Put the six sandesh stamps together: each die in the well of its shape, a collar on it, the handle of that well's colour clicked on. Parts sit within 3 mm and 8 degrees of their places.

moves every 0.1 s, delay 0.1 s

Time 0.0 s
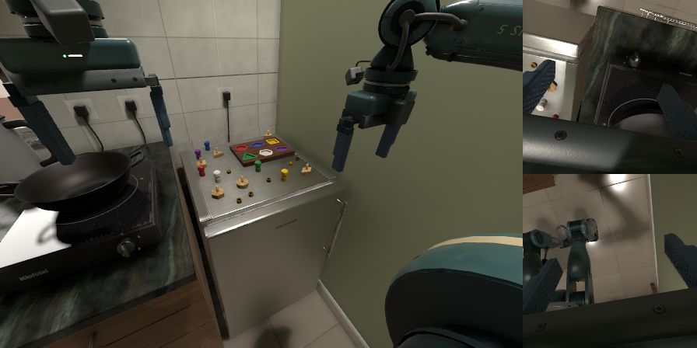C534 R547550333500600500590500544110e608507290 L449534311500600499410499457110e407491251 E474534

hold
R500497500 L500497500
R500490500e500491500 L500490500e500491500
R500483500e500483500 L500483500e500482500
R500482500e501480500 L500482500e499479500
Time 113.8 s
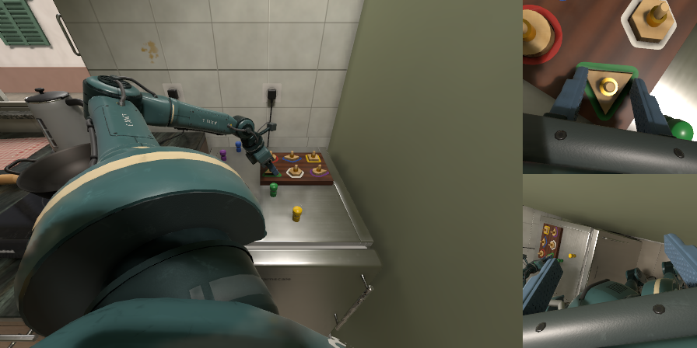C538 R564476199537574556543540419110e537494121 L509610393547586519538500407047e428532342 E560538

L494487505500498500500
L487480512500496500500
L476477522501492499500
L466480530501488498500
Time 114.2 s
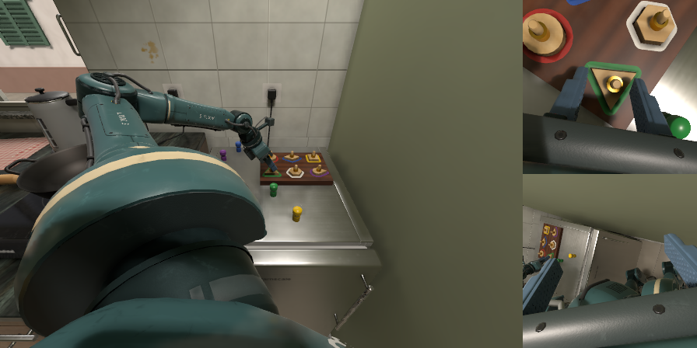C538 R564476199537574556543540419110e537494121 L507605396546586520540500408047e427530341 E560538

L462484535501487498500
L461488537501487498500
L461491538501487498500
L460495538502487498500
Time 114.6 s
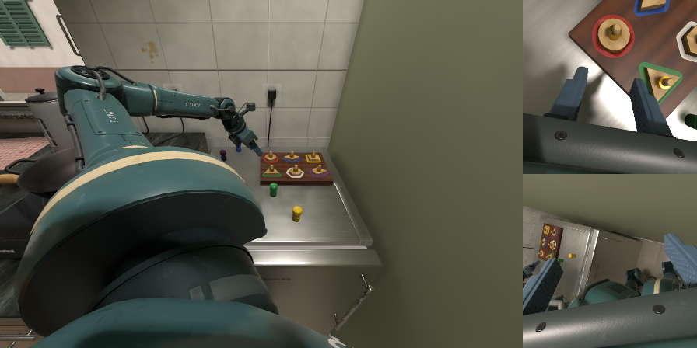C538 R564476199537574556543540419110e537494121 L492597410544585529556500417047e423527338 E560538

L462498538502486499500
L464501539502487499500
L468505538502488499500
L475508533502489499500
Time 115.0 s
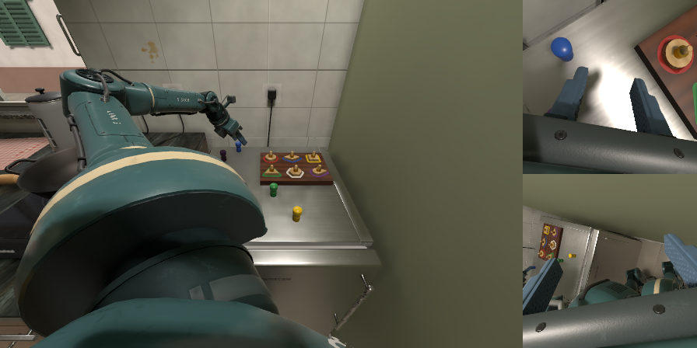C538 R564476199537574556543540419110e537494121 L476596426539583539571500429047e424529339 E560538

L486511524501492499500
L495510515501495500500
hold
L500501502
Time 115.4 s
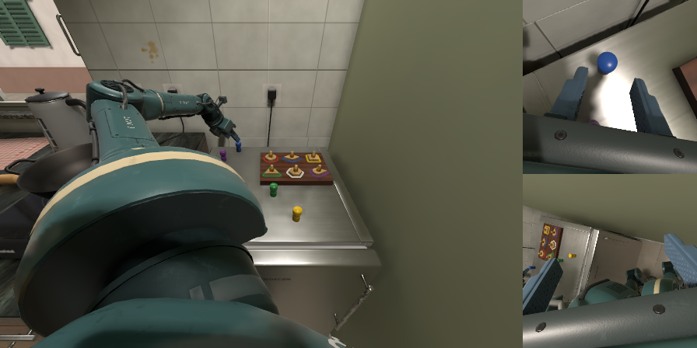C538 R564476199537574556543540419110e537494121 L469600437536582545579500438047e429534343 E560538

hold
hold
L504508504
L507516509
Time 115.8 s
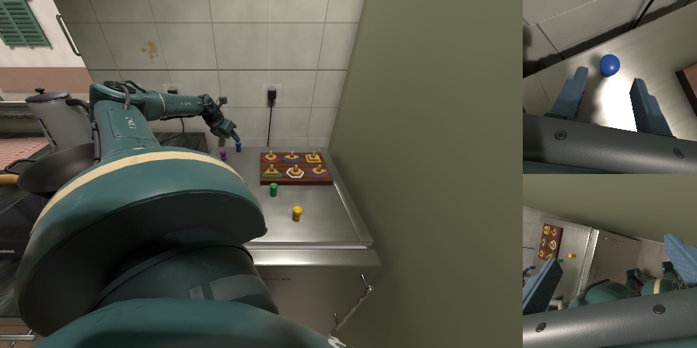C538 R564476199537574556543540419110e537494121 L469600437535582546579500439047e429534343 E560538

L509523513
L509523514
L508519511
L505512507
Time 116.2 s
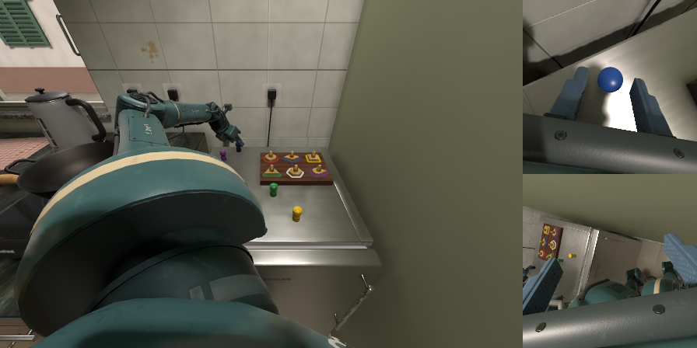C538 R564476199537574556543540419110e537494121 L473610443535582545579500438047e435540348 E560538

L502506504
hold
L500500500
hold
hold
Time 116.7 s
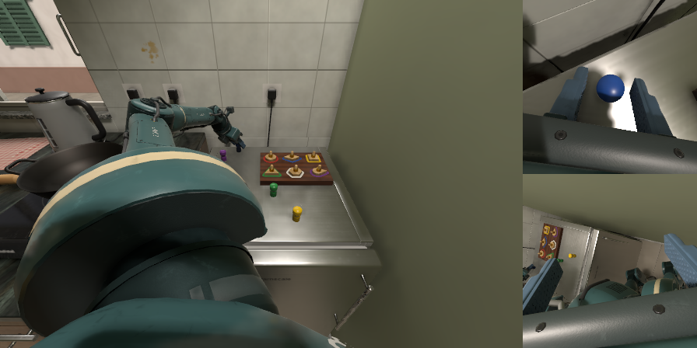C538 R564476199537574556543540419110e537494121 L474612444535582546579500439047e438543349 E560538

hold
L500500500500500500460
L500500500500500500460
L500500500500500500460
L500500500500500500465
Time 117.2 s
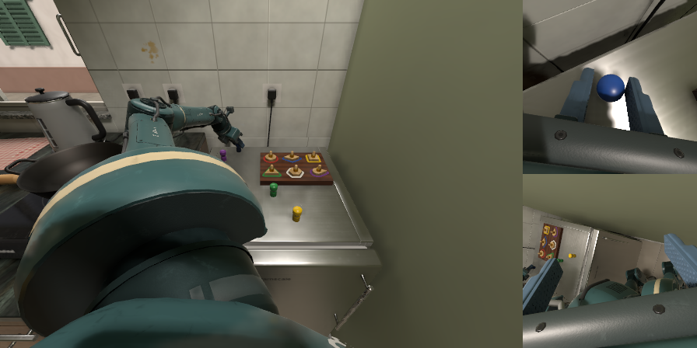C538 R564476199537574556543540419110e537494121 L474612444535582546579500439031e438543349 E560538

hold
hold
L503494498
L508484496
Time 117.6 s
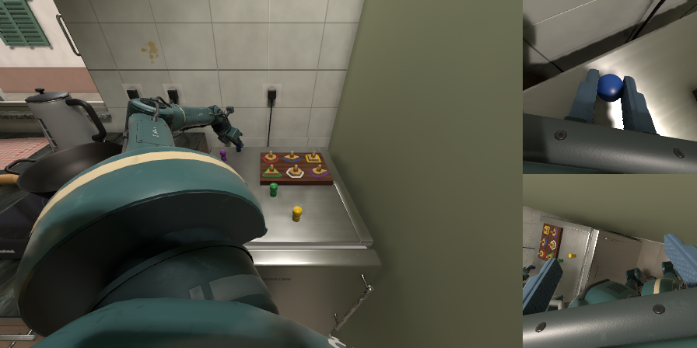C538 R564476199537574556543540419110e537494121 L474612444535582546579500439025e438543349 E560538

L518476490
L531473482
L540474476
L544477474
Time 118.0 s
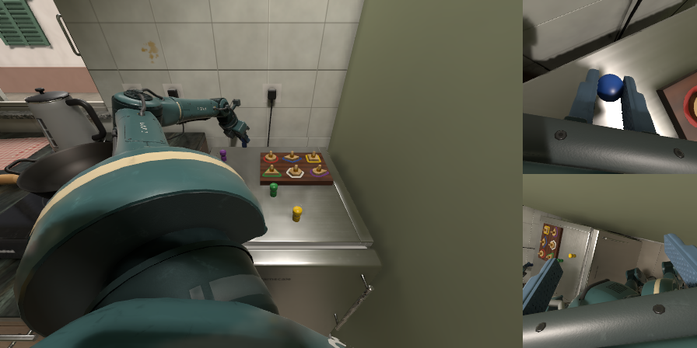C538 R564476199537574556543540419110e537494121 L481603440535582546579501439025e434539347 E560538

L546482473
L548485473
L548488473
L548491472
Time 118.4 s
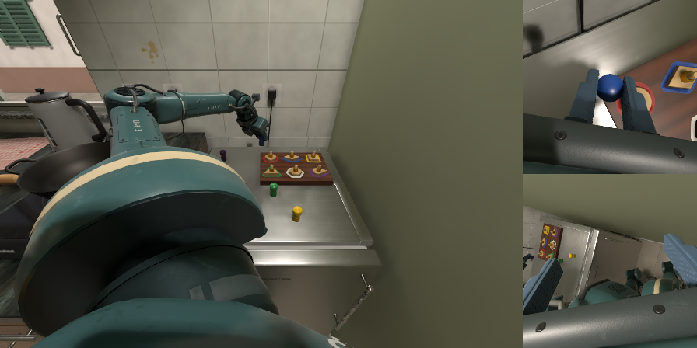C538 R564476199537574556543540419110e537494121 L500595429535582546579501439025e433537347 E560538

L547494473
L545498474
L537503479
L525508486
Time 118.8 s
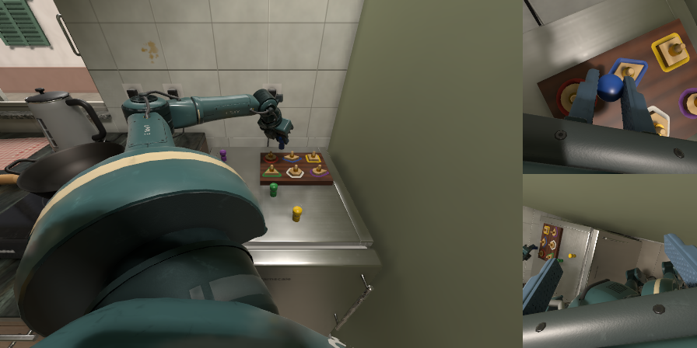C538 R564476199537574556543540419110e537494121 L522592416535582546579501439025e438542350 E560538

L513509493
L504506497
hold
hold
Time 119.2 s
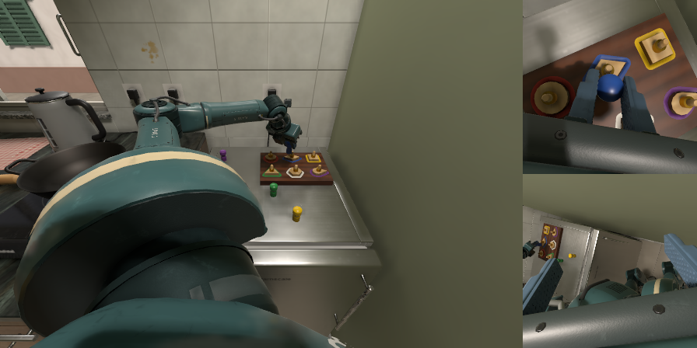C538 R564476199537574556543540419110e537494121 L527595413535582546579501439025e442545351 E560538

L500500500
L504500505
L510500513
L512500515e516508507
L509501511
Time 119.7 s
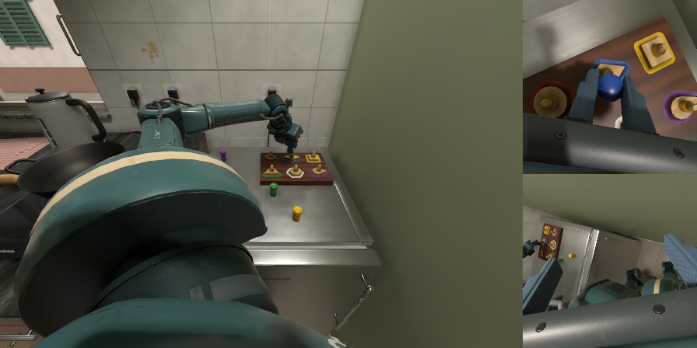C538 R564476199537574556543540419110e537494121 L528595415535582546579501439025e444547352 E560538

L504501507
L501504503
L500506501
L500508500
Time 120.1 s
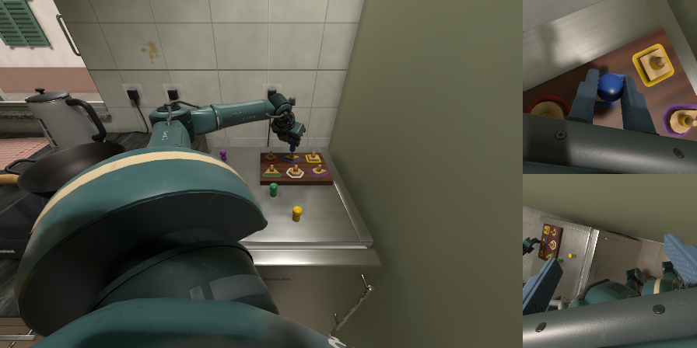C538 R564476199537574556543540419110e537494121 L531596419535582546579501439025e448548354 E560538

L500510500
L500513500
L500514500
L500514499
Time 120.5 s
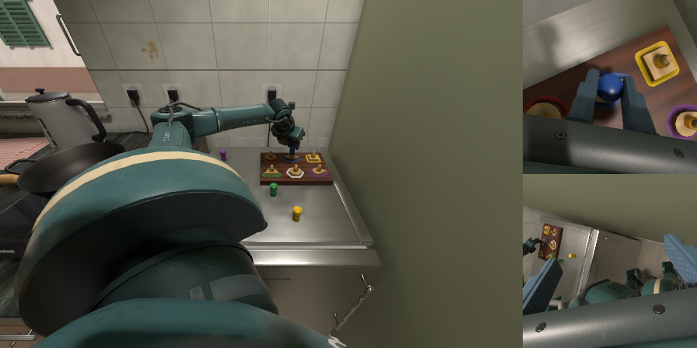C538 R564476199537574556543540419110e537494121 L531600419535582546579501439025e448549354 E560538

L499515499
hold
L500511500
L500505499
